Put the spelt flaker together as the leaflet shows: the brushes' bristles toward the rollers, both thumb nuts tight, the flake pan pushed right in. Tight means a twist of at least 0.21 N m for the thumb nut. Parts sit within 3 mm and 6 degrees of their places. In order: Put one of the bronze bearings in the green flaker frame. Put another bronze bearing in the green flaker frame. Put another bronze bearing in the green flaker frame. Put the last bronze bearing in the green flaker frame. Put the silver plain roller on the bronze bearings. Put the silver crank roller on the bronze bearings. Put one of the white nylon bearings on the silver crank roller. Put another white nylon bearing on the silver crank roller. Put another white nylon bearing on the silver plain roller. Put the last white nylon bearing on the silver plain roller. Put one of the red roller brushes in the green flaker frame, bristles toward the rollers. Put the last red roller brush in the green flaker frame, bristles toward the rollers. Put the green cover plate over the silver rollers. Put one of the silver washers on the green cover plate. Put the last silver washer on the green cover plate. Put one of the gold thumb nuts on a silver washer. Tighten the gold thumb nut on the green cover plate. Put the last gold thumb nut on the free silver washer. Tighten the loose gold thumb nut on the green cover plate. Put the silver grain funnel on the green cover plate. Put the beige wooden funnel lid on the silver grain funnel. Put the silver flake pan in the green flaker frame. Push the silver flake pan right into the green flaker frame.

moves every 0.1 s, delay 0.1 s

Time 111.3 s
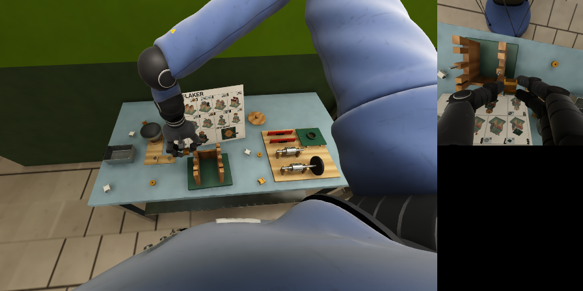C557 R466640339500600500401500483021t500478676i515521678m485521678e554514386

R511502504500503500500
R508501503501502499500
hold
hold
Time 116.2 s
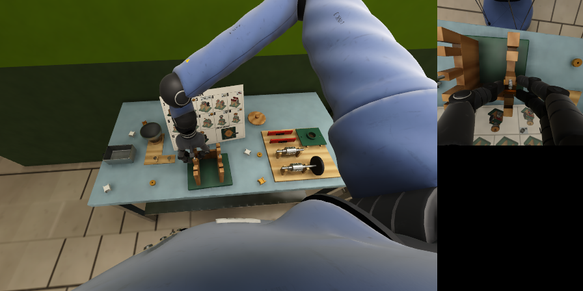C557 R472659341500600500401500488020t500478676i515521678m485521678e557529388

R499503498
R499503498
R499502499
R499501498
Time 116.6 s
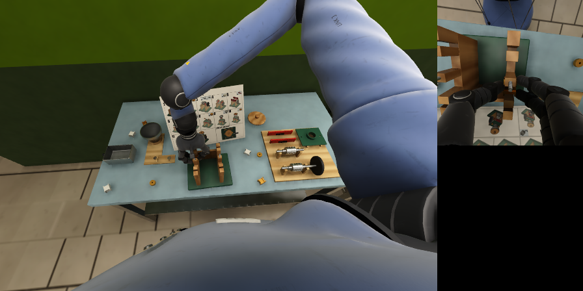C557 R472660341500600500401500488020t500478676i515521678m485520678e557531388

R499499499
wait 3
R499499498
hold
Rt500505498i500497499m500495498
Rt500501500i500499500m500499500
Rt500499500i500501500m500501500
Rt500498500i500503500m500503500
Rt500497500i500504500m500504500
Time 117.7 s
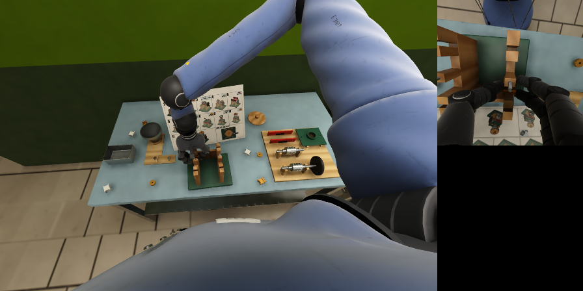C557 R472660341500600500401500488023t500476677i515522678m485521678e557531389

Rt500494500i500507500m500507500
Rt500492500i500508500m500509500
Rm500507500
hold
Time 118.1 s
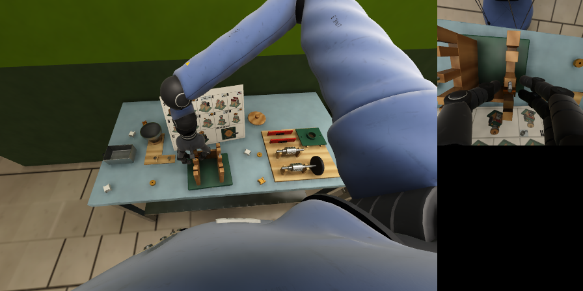C557 R472661341500600500401500488037t500469677i515529678m485529678e557531389

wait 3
R500498499
R500494499e503496500
R499486499e502489500
R499479499e502482500
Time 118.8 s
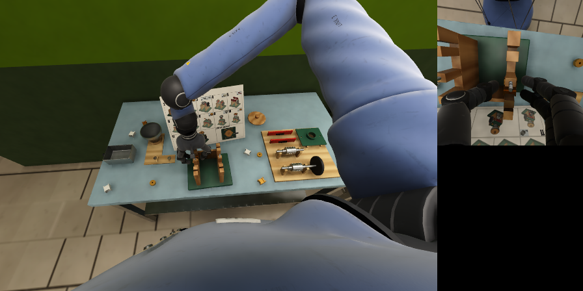C557 R472660341500600500401500488042t500467677i515531678m485532678e557531388

R499475498e503477500
R499470498e504474500
R499470499e504475500
R499475500e504477500
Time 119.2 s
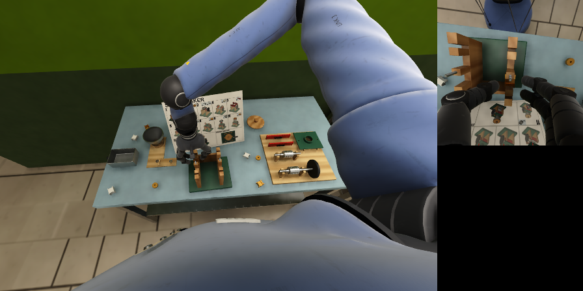C557 R472660341500600500401500488042t500467677i515531678m485532678e557530388

R499478499e503480500
R499478499e503480500
R499477499e503480500
R499477499e503479500
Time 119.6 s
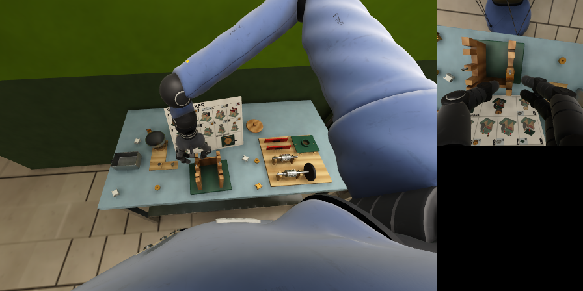C557 R472659341500600500401500488042t500467677i515531678m485532678e557530388

R499480498e502481500
R499485498e502486501
hold
hold
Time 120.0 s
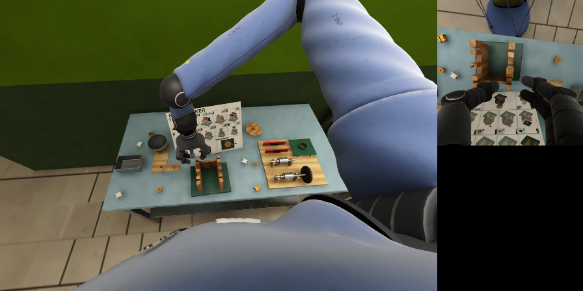C557 R472660341500600500401500488042t500467677i515531678m485532678e557531388

hold
hold
hold
hold
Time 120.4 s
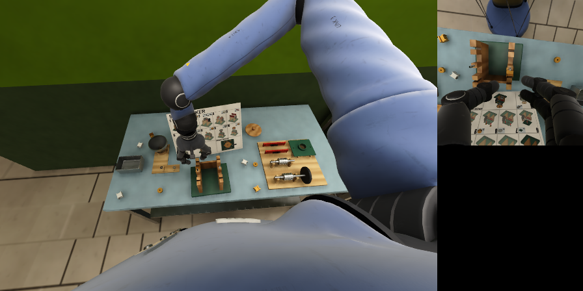C557 R472661341500600500401500488042t500467677i515531678m485532678e557531388

B500505500
R499498499 B500515500
B500527500
R495499498500500499500 B500538500
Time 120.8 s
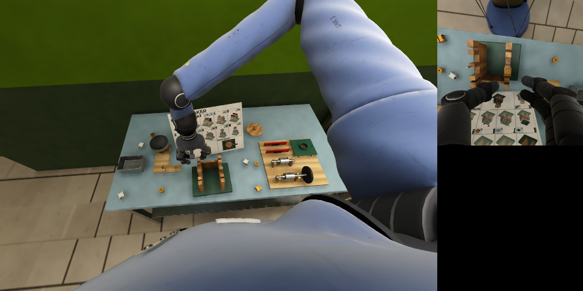C557 R471661341499600500401499488042t500467677i515531678m485532678e556531388

B500548499
B500556499
B500561500
B500564500
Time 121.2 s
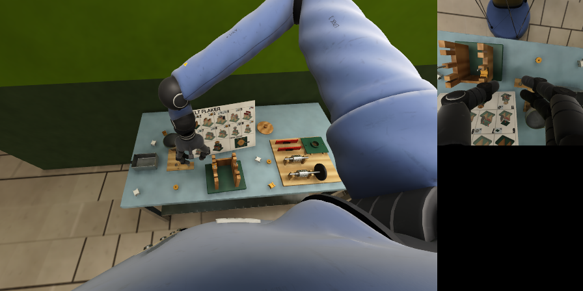C557 R471661341500600500401500488042t500467677i515531678m485532678e558531389

B500566500
B500564500
B500560500
B500555500
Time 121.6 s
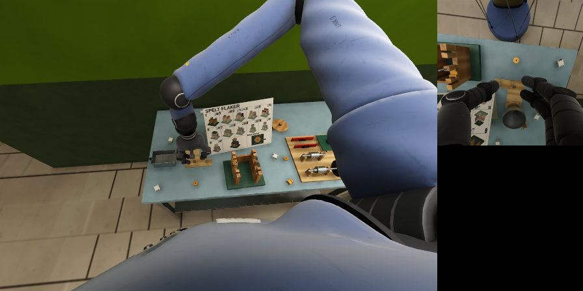C557 R472661341500600500401500488042t500467677i515531678m485532678e561531389

B500548500
B500538500
B500526500
B500514500
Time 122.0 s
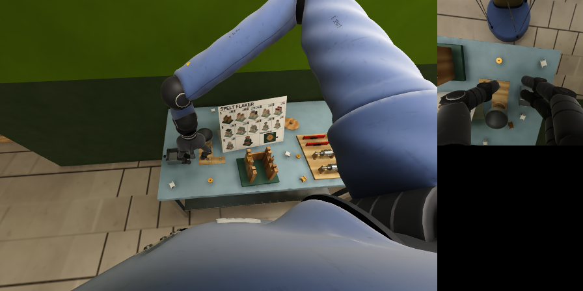C557 R473661341501600500401501488042t500467677i515531678m485532678e561531389

hold
hold
hold
hold
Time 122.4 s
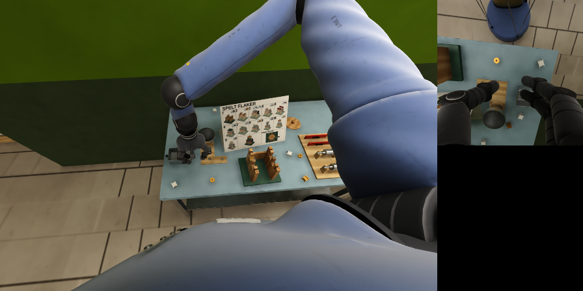C557 R472661341500600500401500488042t500467677i515531678m485532678e557531388

hold
hold
hold
hold
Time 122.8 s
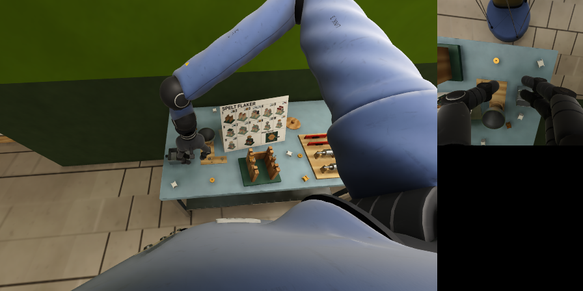C557 R472661341500600500401500488042t500467677i515531678m485532678e557531388

hold
hold
R498500504
R497501510500499500500
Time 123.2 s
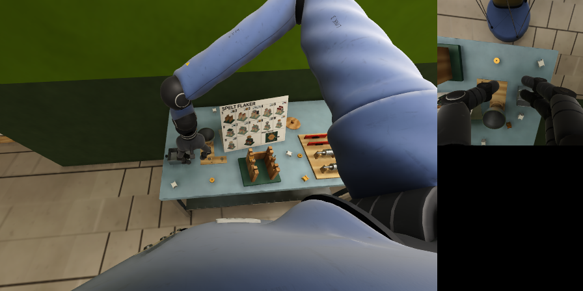C557 R472661341500600500401500488042t500467677i515531678m485532678e557531388

R496501517500498500500
R496502524500497500500
R495503530500497500500
R493503536501497500500e509499500
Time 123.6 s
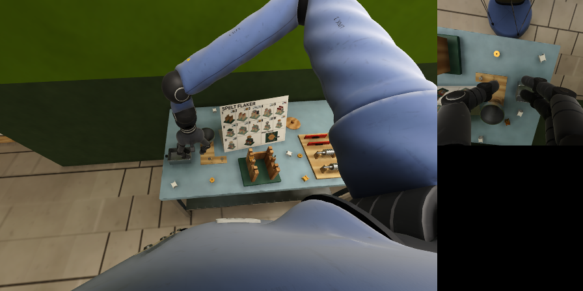C557 R471662351500600499401500484042t500467677i515531678m485532678e560532388

R492503542501496500500e507498500
R491504547501495500500e506499500
R491505548501495500500e504502500
R491505548501495500500e501502500
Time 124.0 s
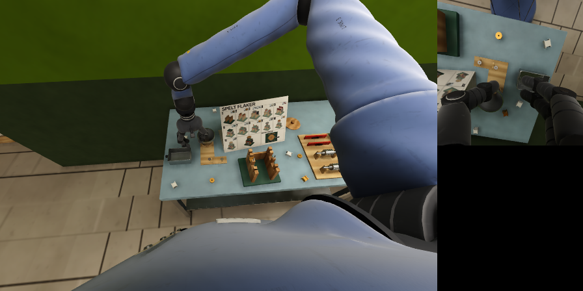C557 R468665370500600499402500478042t500467677i515531678m485532678e562532388

R492504547501495500500e498502500
R492504548501495501500e496503500
R492504548501495501500e495503501
R492505549501495500500e490504501
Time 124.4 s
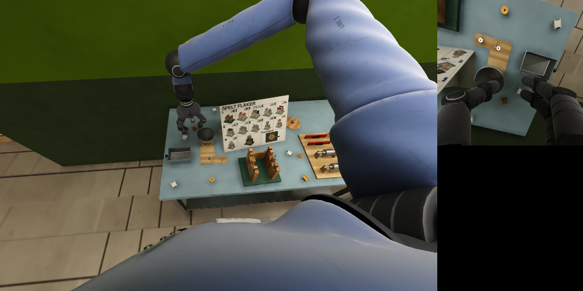C557 R465667391500600499404500471042t500467677i515531678m485532678e561531388

R491505549501495500500e487505501
R491506547501495500500e486507501
R491507546501495501500e483506500
R492513542501496500500
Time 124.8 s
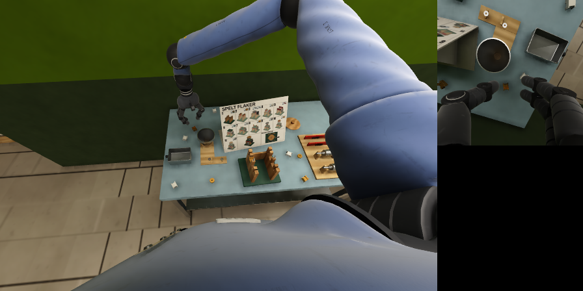C557 R461671412500600499407500463042t500467677i515531678m485532678e555534388

R492521537502496500500
R493528531502495500500i500501500
R494537523501495500500
R496542517501496501500t500499500m500501500
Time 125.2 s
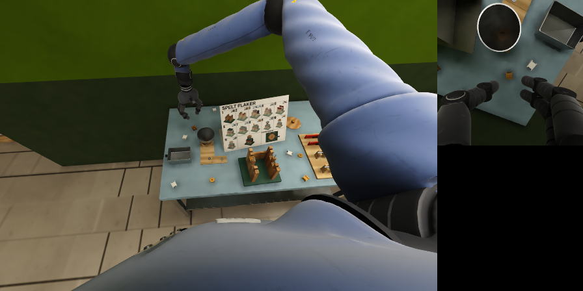C557 R459680428501600499410500457042t500467677i515532678m485532678e546539388

R496542510i500501500e484531498
R498539505502499500500i500501500
R498533500t500499500m500501500
R499528497
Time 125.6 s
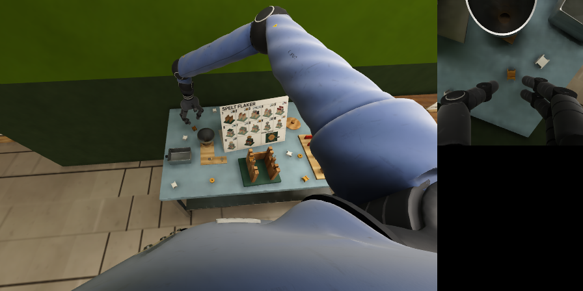C557 R458699433500600499411500454044t500466677i515532678m485532678e539552388

R500520498
R500515497
R500507498
hold
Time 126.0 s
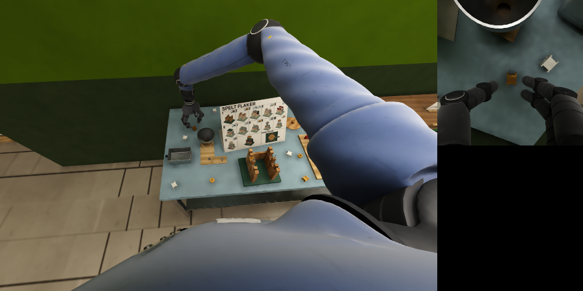C557 R458707433500600500411500454045t500465677i515533678m485533678e537559387

hold
hold
R498500499
R498503499500499500500t500501500
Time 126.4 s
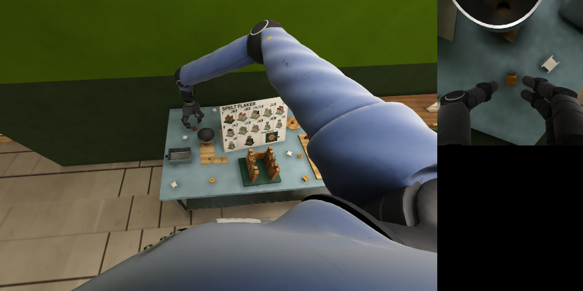C557 R458707433500600500411500454045t500465677i515533678m485533678e537560387

R498506498
R498507498500498500500m500499500
R498508499i500499500
R498509499500498500500
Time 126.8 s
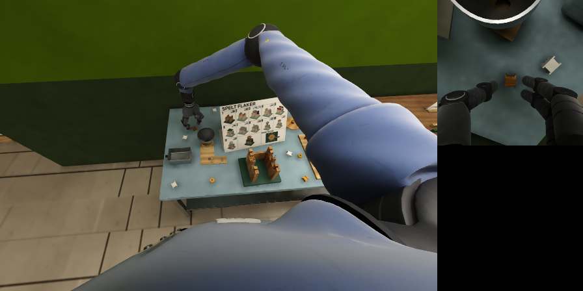C557 R457710433500600500412500452044t500466677i515533678m485533678e536562387

R498510498
R499510498
R499509498e493508497
R499507499
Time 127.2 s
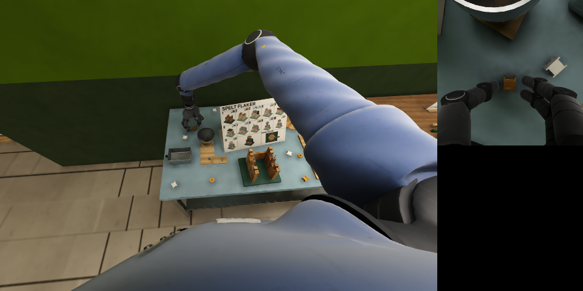C557 R457715433500600499413500451043t500466677i515532678m485532678e534565386

R499505500
R500504499
R500502499
hold
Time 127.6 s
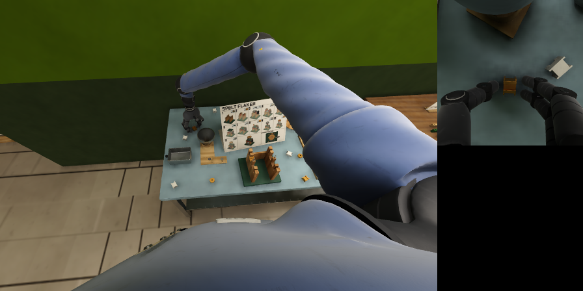C557 R457718433500600500413500451043t500466677i515532678m485532678e532567385

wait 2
Rt500505500i500495500m500494500
hold
Rt500505500m500494500
Rt500505500i500495500m500494500
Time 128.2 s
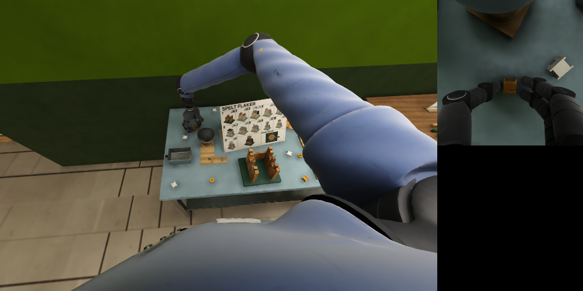C557 R457718433500600500413500451036t500470677i515529678m485528678e532567385

Rt500505500i500496500m500494500
Rt500505500i500496500m500494500
Rt500505500i500495500m500494500
Rt500505500m500499500
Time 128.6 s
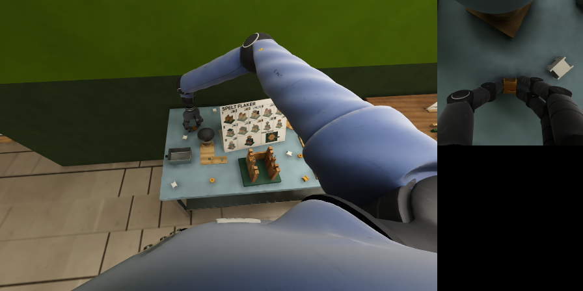C557 R457718433500600500413500451025t500475677i515524678m485522678e532567385

Rt500499500i500496500
Rt500502499i500499500m500497499
Rt500506498i500497499m500493498
Rt500511496i500495498m500491497
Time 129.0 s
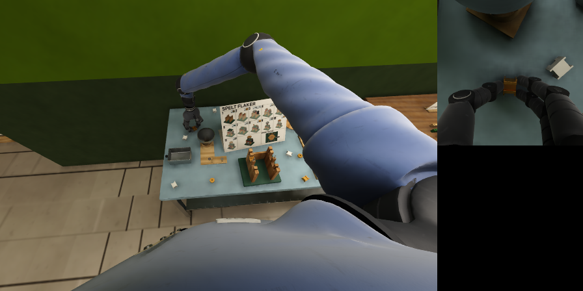C557 R457718433500600500413500451023t500476677i515521678m485521679e532567385

Rt500511496i500493498m500490497
hold
Ri500493498
R499496498
